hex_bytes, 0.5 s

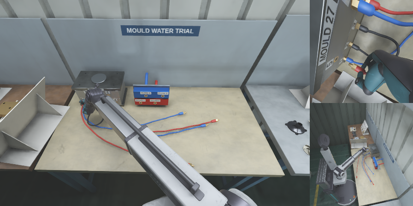R -453 715 616, -91 28 29, 29 96 0, 0, tips 19 37 104, 18 61 104, 7 33 70, -8 28 65, -17 31 56. Base. Camera 822, 0 75 66, 100 0 0

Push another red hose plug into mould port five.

800800800800800800FFF800800800800800800800800800800800800800800800800800800
